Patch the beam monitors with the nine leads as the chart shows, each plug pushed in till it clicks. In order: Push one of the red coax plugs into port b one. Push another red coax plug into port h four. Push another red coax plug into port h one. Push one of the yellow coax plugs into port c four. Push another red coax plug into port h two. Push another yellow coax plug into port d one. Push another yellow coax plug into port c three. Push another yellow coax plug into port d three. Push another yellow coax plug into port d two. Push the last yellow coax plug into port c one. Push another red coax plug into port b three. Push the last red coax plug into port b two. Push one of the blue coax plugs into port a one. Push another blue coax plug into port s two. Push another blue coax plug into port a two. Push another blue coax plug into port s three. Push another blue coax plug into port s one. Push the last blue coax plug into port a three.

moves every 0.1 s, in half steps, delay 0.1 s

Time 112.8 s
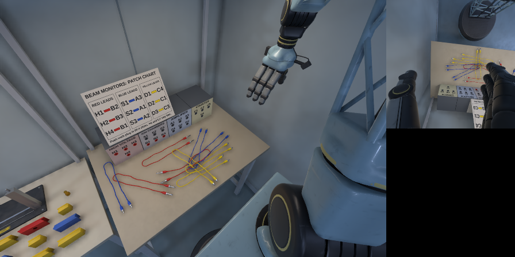C549 R582609407500600500423500436152t500408676i530590678m500590678r470590678e563470316

hold
Ri500503499r500503499
Ri500513494r500513494
Ri500520490r500520490
Ri500528482r500528482
Ri500522485r500522485
Ri500515489r500515489
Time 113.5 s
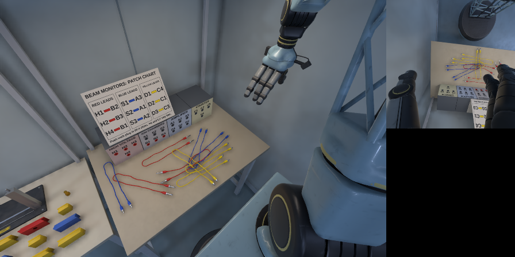C549 R582609407500600500423500436152t500407676i530621661m500590678r470621661e563470316

Ri500507494r500507494
hold
hold
R489504494t500504500m500497500
R472514489t500507500m500493500
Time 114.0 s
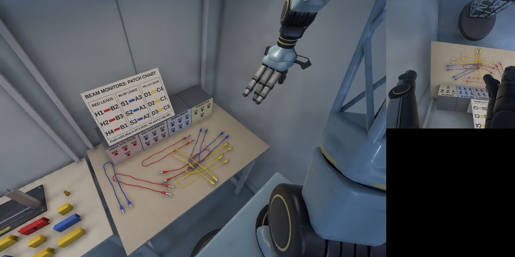C549 R581609406500600500423500436152t500408676i530621660m500589678r470621660e563470316

R443526475501500501500t500510500m500490500
R415538461503500503500t500504501i500503497m500496501r500503497
R397548451t500512503i500501499m500481504r500501499
R388556448504500504500t500499499i500504496m500499499r500504496
R384558450504500504500t500501498m500500498
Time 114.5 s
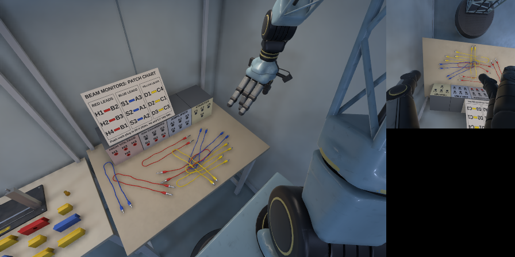C549 R560619397498600502423500436129t500420678i530620661m500572681r470620661e557469313

R384556450504500504500t500499498m500506497
R382554448506500506500t500509502i500503498m500486502r500503498
R381556447506500506500t500501500i500505496m500501500r500505496
R382560448506500506500
R385562451506500506500
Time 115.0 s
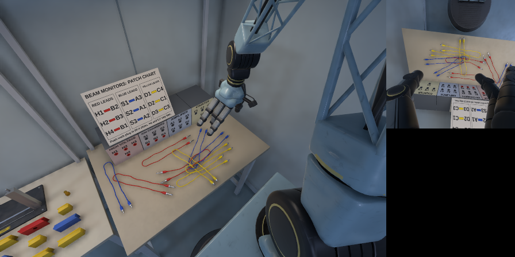C549 R528636383495600507422501437133t500421677i530624658m500577679r470624658e548470316

R387560450506500506500
R387558447503500506500
R395552450503500506500
R412544458
R435532469503500503500
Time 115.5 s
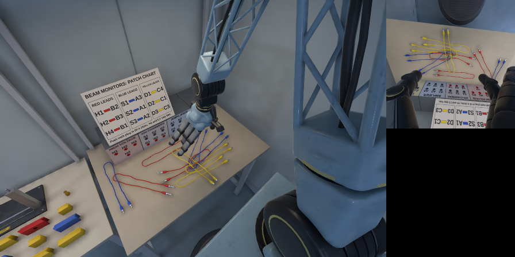C549 R502649371492599510422500437136t500420676i530623658m500578679r470623658e532474322

R455522478
R473514487
hold
hold
hold
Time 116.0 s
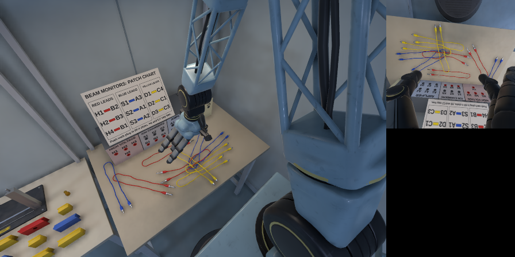C549 R497651369492599511422500437136t500420676i530623658m500578679r470623658e526476323

R501500499
hold
R500500500
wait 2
R490516493503512503500t500501500m500499500
R480532486506524506500t500505500m500496500
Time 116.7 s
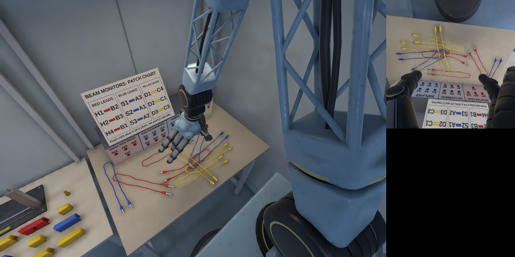C549 R497651369491599511422500438136t500420676i530623658m500578679r470623658e526477323

R473542482511534508500t500508500m500492500
R470542482517538511500t500510500m500490500
R474542480523542511500t500508499m500489499e421528498
R476540482526542511500t500506500m500489500e418534498
R476538482528544508500t500505500m500489500e409540495
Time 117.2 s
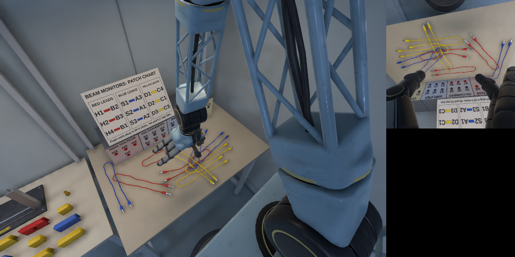C549 R491662365489596527406499466113t500430676i530623658m500566678r470623658e508484324

R474536483530544507500t500506500m500489500
R476534482528544506500t500507500m500489500
R477532483525542503500t500509500m500489500
R477532483525542500500t500509500m500488495
R476532485524542498500t500509500m500488490
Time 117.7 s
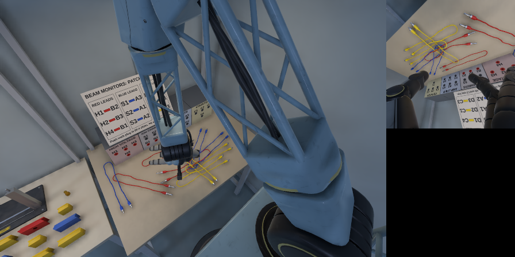C549 R485670361499587550400497504088t500438676i530623658m500550678r470623658e483496318

R476532485520542497500t500509499m500489485e405560445
R477530489518542496500t500508500m500490487e421556450
R479530490516544496500t500509497m500490492e436554468
R477532489513546496500t500510492m500490496e460552512
R473532487508548497500t500511487m500491499e485546555
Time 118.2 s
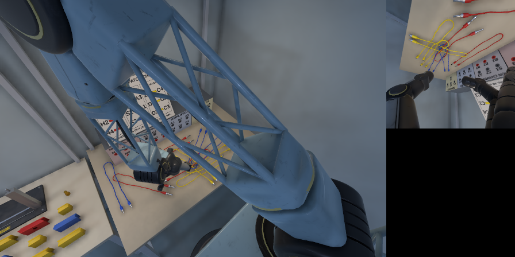C549 R479678358525577559410496544054t500453674i530623658m500530661r470623658e465510310

R473534490504550499500t500511484e493546564
R473538490501556501500t500510489m500495500e493546558
R467544485497564506500t500509494
R462548485493572513500t500507498
R465552487489576523500t500506500
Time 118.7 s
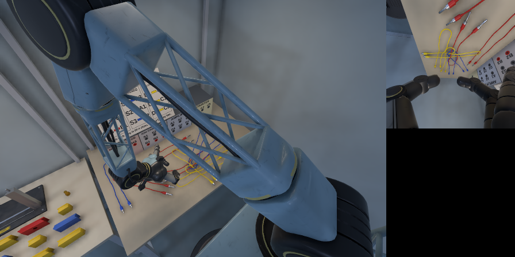C549 R472687354547577543439494579032t500468657i530623658m500523660r470623658e464522326

R466554486489576528500t500505501
R463556483492574534500t500502500e536526575
R457556480496570535500t500504499i500499500m500494498r500499500e527526558
R460556480500562531500t500502500i500501498m500501500r500501498e516526541
R465552482502552524500t500502500i500502498m500498499r500502498e504530530
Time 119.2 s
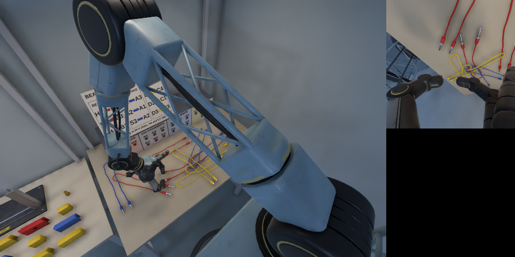C549 R462702349542590508500491600023t500473657i530621660m500520659r470621660e470530342

R473544485501538516500m500503501e496530518
R482530490501524507500t500501500
R493516496i500505496r500505496
R499504499i500505496r500505496
Ri500503497r500503497
